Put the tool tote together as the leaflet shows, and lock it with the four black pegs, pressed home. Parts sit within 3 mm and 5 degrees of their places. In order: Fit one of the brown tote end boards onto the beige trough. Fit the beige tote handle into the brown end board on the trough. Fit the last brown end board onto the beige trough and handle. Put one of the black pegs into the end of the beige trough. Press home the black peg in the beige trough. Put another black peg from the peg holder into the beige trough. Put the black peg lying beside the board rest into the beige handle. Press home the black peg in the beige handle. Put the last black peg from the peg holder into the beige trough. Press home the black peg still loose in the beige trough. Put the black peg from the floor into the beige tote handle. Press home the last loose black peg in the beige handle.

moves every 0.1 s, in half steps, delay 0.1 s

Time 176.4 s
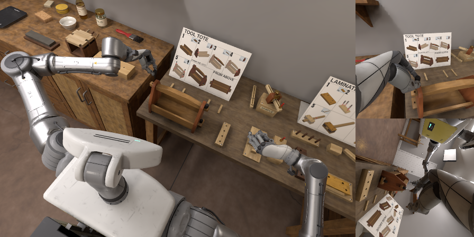C556 R602680352480527594402491482018t515527634i516574635m507547580r489543571e615688230 L489673428553583482467500406004t516464634i517436636m507452567r489454560e367649393

L448560519500510500500
L470576509500508500500
L488584504500506500500
L498586500500506500500
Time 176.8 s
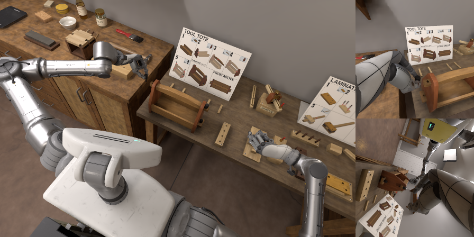C556 R602680352480528594402491482018t515527634i516574635m507547580r489543571e615688230 L477688433551583477460500409004t516464634i517436636m507452567r489454560e358650385

L502584496500506500500
L514580490500504500500
L526572485502502500500
L534558483
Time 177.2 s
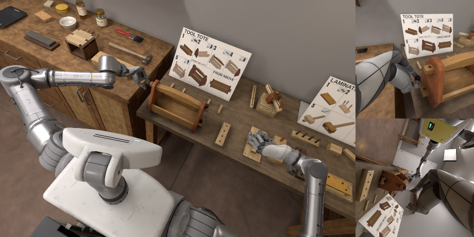C556 R602680352480528594402491482018t515527634i516574635m507547580r489543571e615688230 L479706432550583475456499410004t516464634i517436636m507452567r489454560e359661386

L532544483500500500500e524544514
L522530484
L512516490
L504508494
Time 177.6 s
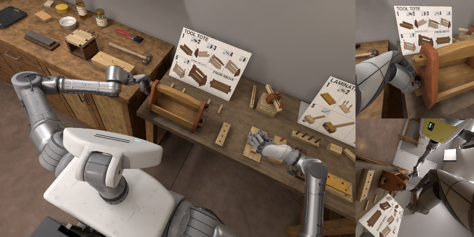C556 R602680352480528594402491482018t515527634i516574635m507547580r489543571e615688230 L485715429550583475456500410004t516464634i517436636m507452567r489454560e363671389

L500502498
hold
hold
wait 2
Lt501490497i502511496
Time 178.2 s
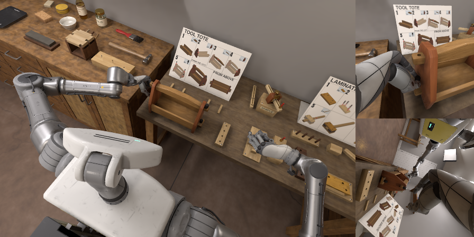C556 R602680352480528594402491482018t515527634i516574635m507547580r489543571e615688230 L486716428550583475456500410004t516464634i517436636m507452567r489454560e364672389

hold
L500500500t501489497
Lt501489497
L498498498
